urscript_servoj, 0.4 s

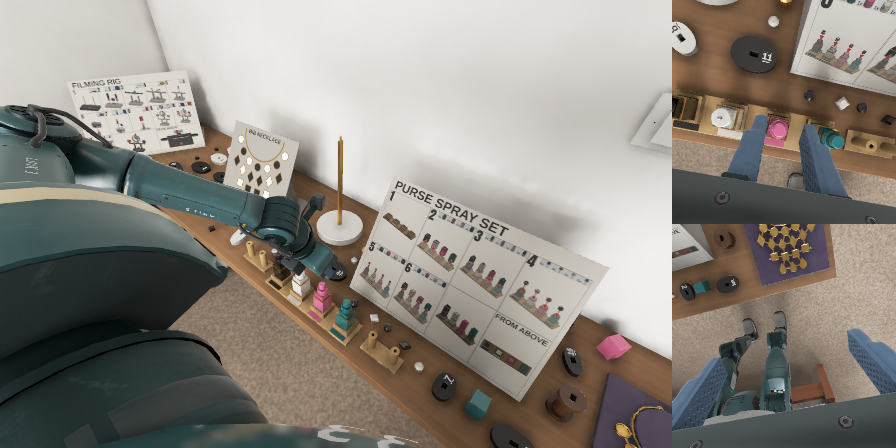R joints -21 137 35 116 -49 77 -137, 373 -242 462, 0 0 -100, 0 -100 0, 110. L joints 69 83 -103 120 -134 47 -123, 396 372 157, 42 1 -91, 2 -100 0, 30. Torso joints 499. Base. Head 42 42. Camera 92 56 674, 55 50 -67, 67 -74 0
servoj([-0.3646, 2.3833, 0.6034, 2.0178, -0.8494, 1.3401, -2.3842]) # right
rq_move(0) # right
servoj([1.2050, 1.4475, -1.7945, 2.0945, -2.3382, 0.8178, -2.1440]) # left
rq_move(185) # left
set_torso([0.499])
set_base([0.000, 0.000, 0.0000])
set_head([0.7331, 0.7326])

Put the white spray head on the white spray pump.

servoj([-0.3630, 2.3834, 0.6042, 2.0166, -0.8482, 1.3417, -2.3852]) # right
servoj([1.1987, 1.4501, -1.7820, 2.1447, -2.3805, 0.9439, -1.9876]) # left
rq_move(171) # left
set_base([0.000, 0.000, 0.0001])
set_head([0.7318, 0.7326])
